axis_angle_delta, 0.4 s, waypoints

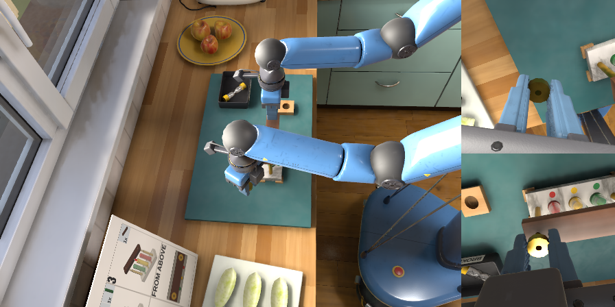R 617 18 154, 0 0 -100, -14 99 0, 25. L 632 261 149, 0 0 -100, -38 -92 0, 23. Camera 457 696 1066, 23 -48 -85, -96 -26 -11

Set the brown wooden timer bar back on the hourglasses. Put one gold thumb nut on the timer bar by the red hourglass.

right position: -0.1 -0.1 -0.4; rotation: 0.07 0.13 -0.99 0.2; gripper: 0.0
left position: 0.0 0.1 0.0; rotation: 0.07 -0.40 -0.91 0.8; gripper: 0.0
